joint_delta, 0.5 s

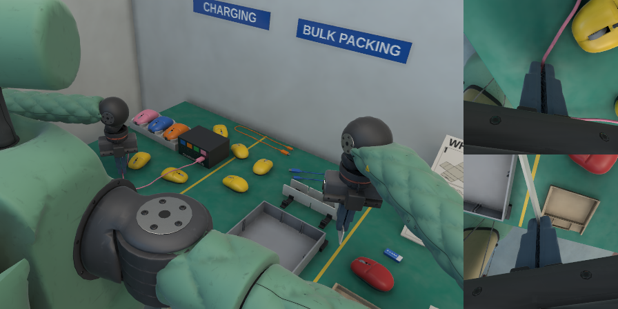R joints 89 104 -77 143 -80 97 -152, 381 -488 200, 0 0 -100, 21 -98 0, 1. L joints 73 57 -83 134 78 -91 115, 542 196 33, 0 0 -100, 62 -79 0, 3. Torso joints 583. Base. Camera -251 -452 750, 79 27 -55, 35 -93 4

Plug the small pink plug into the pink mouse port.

R501500501500501501500499 L502502496503498506494517 B500500500
